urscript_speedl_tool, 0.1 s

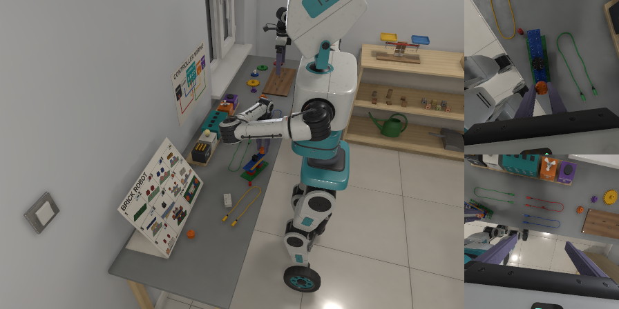R 228 802 1572, 0 100 0, 27 0 96, 128. L 122 1071 1224, 0 100 0, -78 0 62, 30. Base. Camera 1897, -2 67 74, 100 3 0

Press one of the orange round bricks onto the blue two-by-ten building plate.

speedl(in_tool([0.000, 0.000, 0.000, 0.00, 0.00, 0.00]), a=5) # right
rq_move(0) # right
speedl(in_tool([-0.001, 0.008, 0.011, 0.00, 0.00, 0.00]), a=5) # left
rq_move(214) # left
set_base([0.000, 0.000, 0.00])
